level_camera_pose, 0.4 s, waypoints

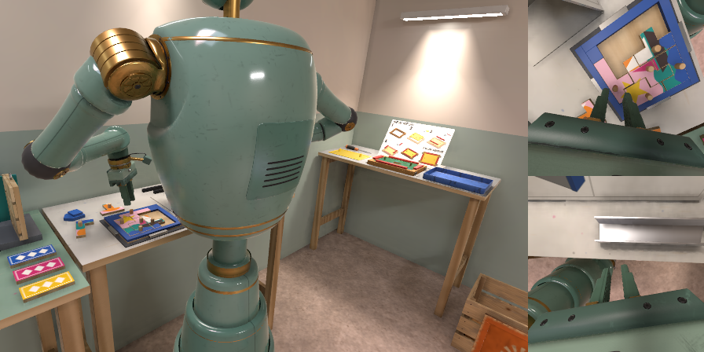R -5 445 1116, -23 97 13, 50 0 87, 20. L -429 444 968, 14 99 5, 2 5 -100, 26. Base. Camera 516, 2 32 95, 100 -8 0
R499611529477597513550500587020 L393611492514599505502505400026 B500500500

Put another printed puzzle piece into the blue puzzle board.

L377611500505600500454502411026
